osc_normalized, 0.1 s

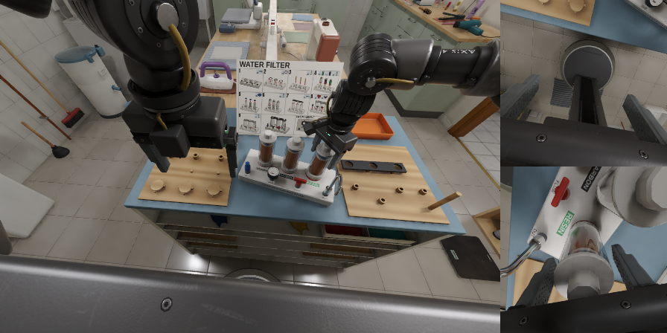R 511 -194 1021, 0 0 -100, 86 51 0, 71. L 297 110 1220, 0 0 -100, 0 -100 0, 110. Camera 124 6 1465, 59 5 -80, 9 -100 0

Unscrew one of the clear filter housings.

[0.003, -0.001, 0.001, 0.000, 0.000, -0.188, -0.30, 0.000, 0.000, 0.000, 0.000, 0.000, 0.000, -1.00]
